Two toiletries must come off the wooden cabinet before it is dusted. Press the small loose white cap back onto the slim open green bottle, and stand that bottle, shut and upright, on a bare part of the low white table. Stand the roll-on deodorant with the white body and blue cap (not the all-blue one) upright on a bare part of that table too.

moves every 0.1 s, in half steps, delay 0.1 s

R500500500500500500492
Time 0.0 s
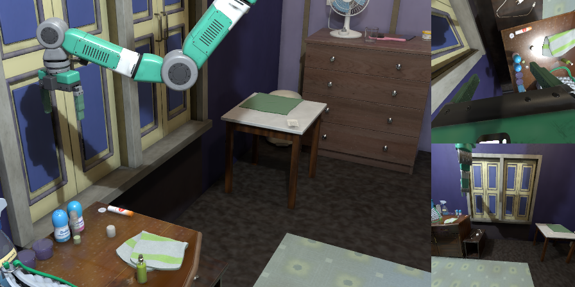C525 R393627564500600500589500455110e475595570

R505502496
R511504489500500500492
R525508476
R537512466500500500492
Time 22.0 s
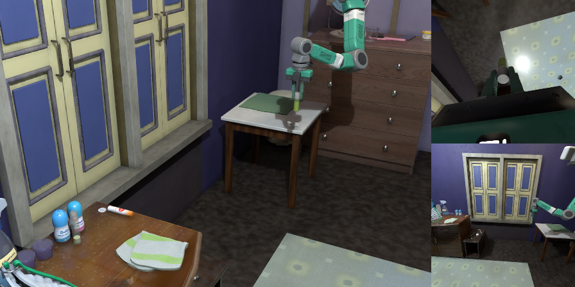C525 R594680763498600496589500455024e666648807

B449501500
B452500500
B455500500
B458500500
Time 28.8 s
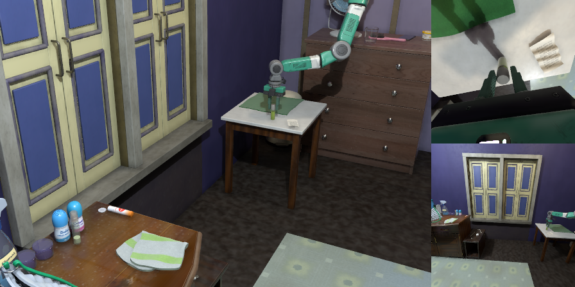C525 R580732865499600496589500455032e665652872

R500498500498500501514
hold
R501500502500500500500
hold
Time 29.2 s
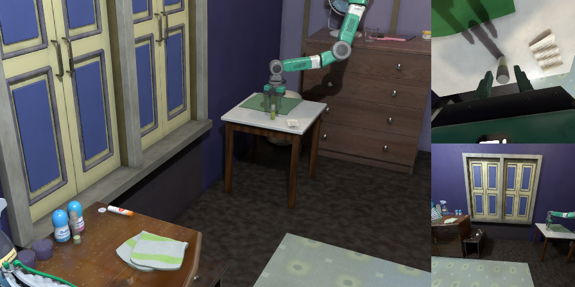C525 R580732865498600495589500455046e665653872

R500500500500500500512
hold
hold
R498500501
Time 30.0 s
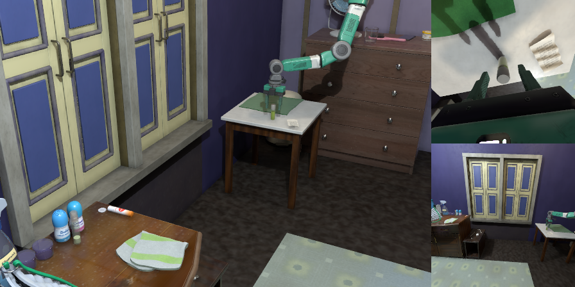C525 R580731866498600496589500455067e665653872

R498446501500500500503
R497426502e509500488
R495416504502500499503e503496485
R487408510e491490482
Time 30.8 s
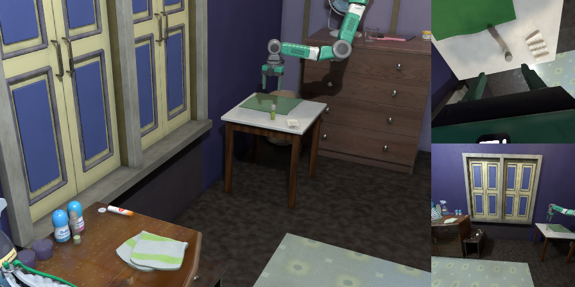C525 R576703869498600496589500455076e664651868

R466414528503500498500
R474426525503500498500
R476436521504500499500
R483454513504500499500
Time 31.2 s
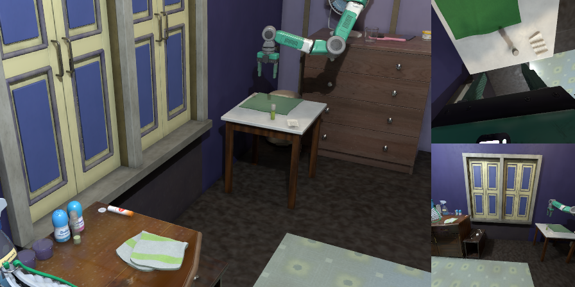C525 R570687875499600498589500455076e655646865

R487470510
R495486506
hold
hold
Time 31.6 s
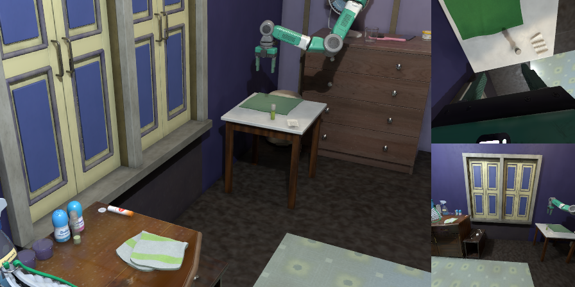C525 R568682876500600500589500455076e651643864

hold
B501500500
B503500500
B507500500
R499500498 B510500500
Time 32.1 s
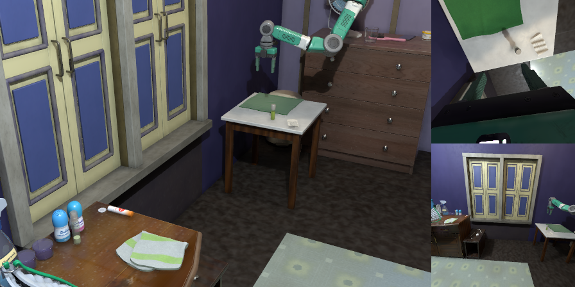C525 R567682876500600500589500455076e651643864

B514500500
B518500500
B521500500
B525500500
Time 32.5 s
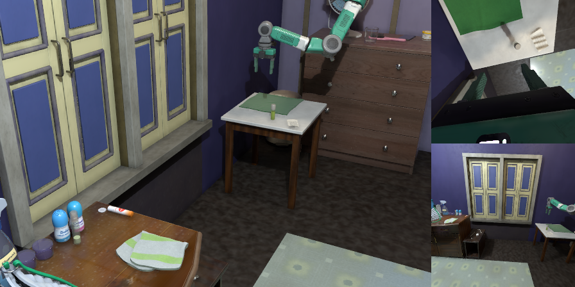C525 R564682870500600500589500455076e648643859

B528500500
B531500500
B534500500
B538500500
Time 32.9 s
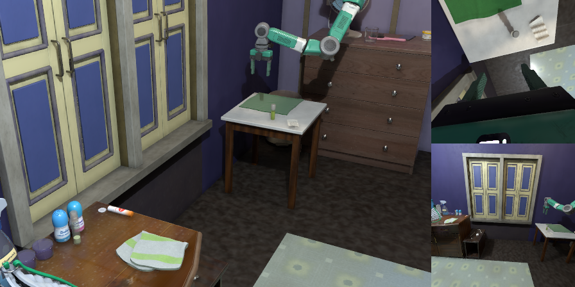C525 R559682859500600500589500455076e643643849

B541500500
B544500500
B547500500
B550500499
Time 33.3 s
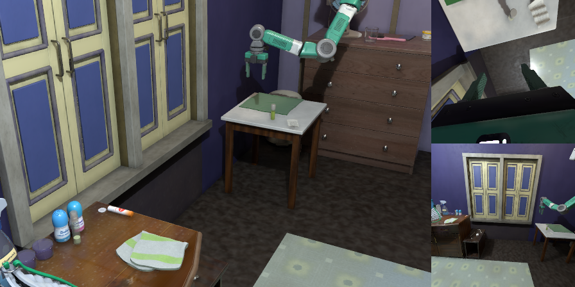C525 R551682844500600500589500455076e636643834

B552500499
B555500500
B558500500
B561500500
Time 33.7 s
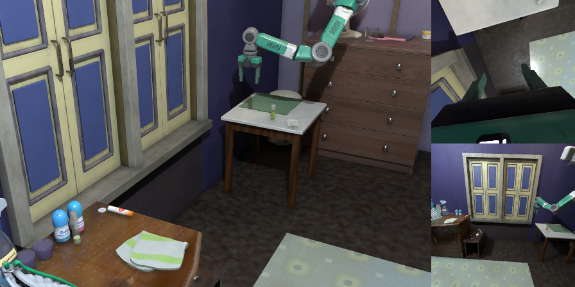C525 R541682825500600500589500455076e626643815

B564500500
B566501500
B568501500
B569500500
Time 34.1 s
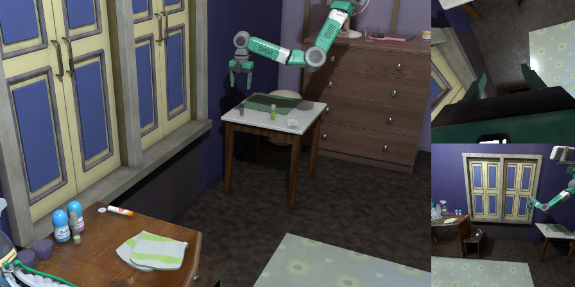C525 R529682801500600500589500455076e614643792

B571500500
B572500500
B574500500
B575500499
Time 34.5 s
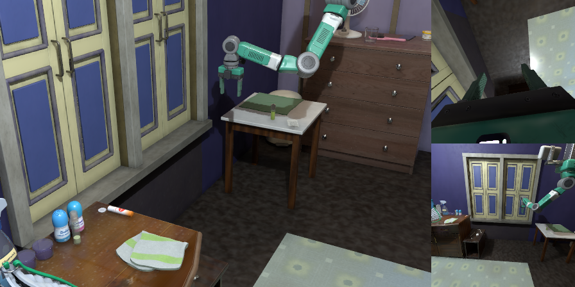C525 R516682774500600500589500455076e601643765

B577500499
B577501500
B579501500
B580500500
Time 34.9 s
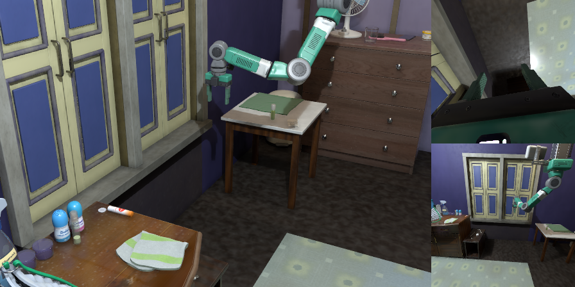C525 R502682746500600500589500455076e587643737

B581500500
B580501500
B580500500
B579500500
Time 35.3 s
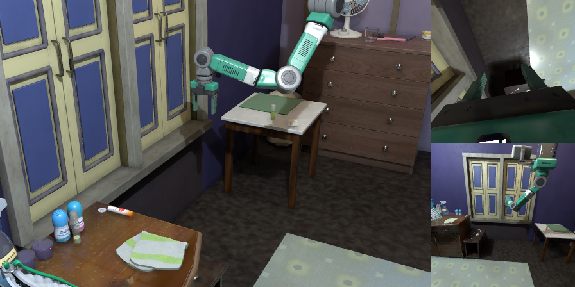C525 R487682716500600500589500455076e572643707

B580501500
B580501499
B580500499
B580500500
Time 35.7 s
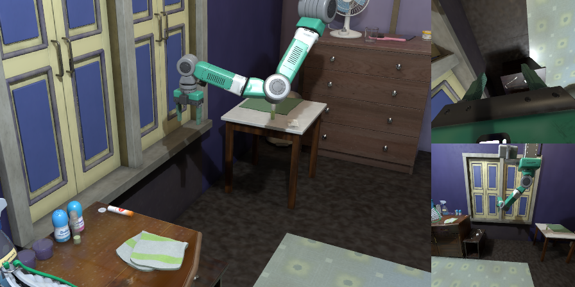C525 R472682687500600500589500454076e557643678

B580500500
B577500500
B576501500
B576501500
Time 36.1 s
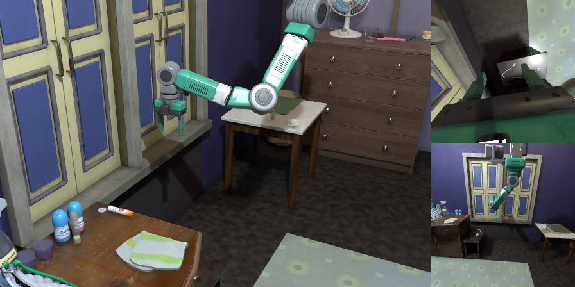C525 R457682658500600500589500454076e542643649

B575500500
B572500499
B571501500
B568501500
